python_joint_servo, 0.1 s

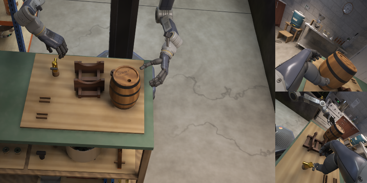R joints 67 66 -57 82 96 -104 -67, 443 -332 183, 0 0 -100, 16 99 0, 37, tips 15 21 124, 21 73 125, 4 72 125, -12 72 122, -27 74 110. L joints -56 0 59 106 48 -40 31, 533 89 144, 41 -86 -29, -91 -42 -3, 79, tips 15 0 124, 21 -94 125, 4 -94 125, -12 -95 122, -27 -93 108. Torso joints 566. Base. Camera 1653 -117 1543, -59 9 -80, 3 100 9
right.servo_j([1.169, 1.147, -1.004, 1.426, 1.675, -1.819, -1.175])
right.gripper.move(0.037)
right.move_thumb(0.015, 0.021, 0.124)
right.move_index(0.021, 0.073, 0.125)
right.move_middle(0.004, 0.072, 0.125)
right.move_ring(-0.012, 0.072, 0.122)
right.move_little(-0.027, 0.074, 0.110)
left.servo_j([-0.980, -0.008, 1.030, 1.847, 0.841, -0.700, 0.545])
left.gripper.move(0.079)
left.move_thumb(0.015, 0.000, 0.124)
left.move_index(0.021, -0.094, 0.125)
left.move_middle(0.004, -0.094, 0.125)
left.move_ring(-0.012, -0.095, 0.122)
left.move_little(-0.027, -0.093, 0.108)
torso.move(0.566)
base.move(0.000, 0.000, 0.000)

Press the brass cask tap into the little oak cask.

right.servo_j([1.175, 1.194, -1.086, 1.349, 1.732, -1.810, -1.313])
right.move_middle(0.004, 0.072, 0.126)
left.servo_j([-1.016, -0.078, 0.989, 1.783, 0.986, -0.522, 0.513])
left.move_little(-0.028, -0.096, 0.106)
